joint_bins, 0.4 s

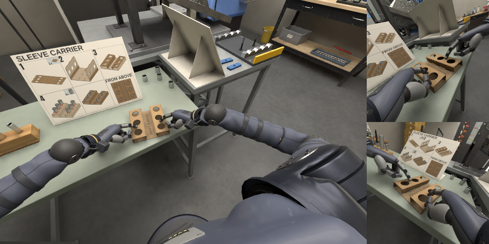R joints 9 54 -26 124 44 -46 38, 472 -176 18, 10 41 -91, 96 21 20, 0, tips 33 78 95, 29 112 121, 6 41 64, -10 37 59, -22 37 54. L joints 56 40 -77 107 52 -36 42, 506 4 18, -6 -42 -91, -82 54 -20, 0, tips 33 -78 94, 29 -111 121, 5 -40 64, -10 -38 59, -22 -37 55. Torso joints 677. Base. Camera 114 -36 533, 56 -31 -77, -48 -88 0

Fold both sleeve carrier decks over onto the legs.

129 129 129 130 129 126 129 0 128 128 128 128 127 128 128 128 128 128 128 128 128 128 128 129 128 129 129 128 126 129 0 128 128 128 128 127 128 128 128 128 128 128 128 128 128 128 128 128 128 128
